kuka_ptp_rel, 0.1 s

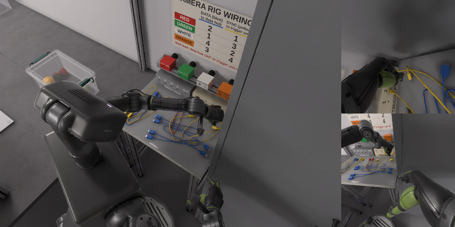R joints 54 82 -90 138 -142 21 -101, 312 -146 135, -14 61 -78, 98 22 0, 96, tips 15 -12 123, 21 106 124, 4 106 125, -13 107 122, -28 104 102. L joints 46 22 -53 88 22 -69 12, 586 106 79, 18 28 -94, -85 53 0, 0, tips 28 -53 120, 18 -43 123, 7 -45 63, -10 -42 56, -22 -42 51. Torso joints 468. Base. Camera 61 -356 1085, 30 50 -81, 85 -53 -1

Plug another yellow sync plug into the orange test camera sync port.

L: PTP_REL {A1 0.01, A2 -1.69, A3 1.29, A4 -0.88, A5 -1.72, A6 -2.61, A7 4.52}
